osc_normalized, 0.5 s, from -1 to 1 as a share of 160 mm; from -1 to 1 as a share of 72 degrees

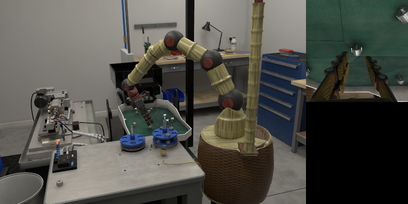R 504 -296 13, -39 -17 -91, 40 -91 0, 38. Base. Camera 275 1406 690, 11 -95 -31, -99 -10 -4

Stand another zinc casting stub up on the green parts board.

[0.009, 0.002, -0.209, 0.002, 0.002, 0.018, 0.42, 0.000, 0.000, 0.000]
